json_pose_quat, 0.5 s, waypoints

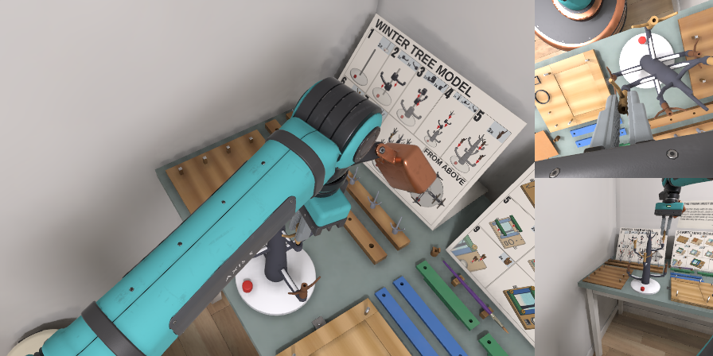R 367 -272 301, -5 13 -99, 91 41 1, 11. Base. Camera 16 -215 925, 58 -1 -81, -2 -100 0
{"arm": {"position": [0.367, -0.272, 0.301], "rotation": [0.058, -0.540, -0.839, -0.042], "gripper": 0.011}, "base": [0.000, 0.000, 0.000]}

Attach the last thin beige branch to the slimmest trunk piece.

{"arm": {"position": [0.367, -0.272, 0.296], "rotation": [0.060, -0.586, -0.807, -0.043], "gripper": 0.000}, "base": [-0.001, 0.000, 0.000]}
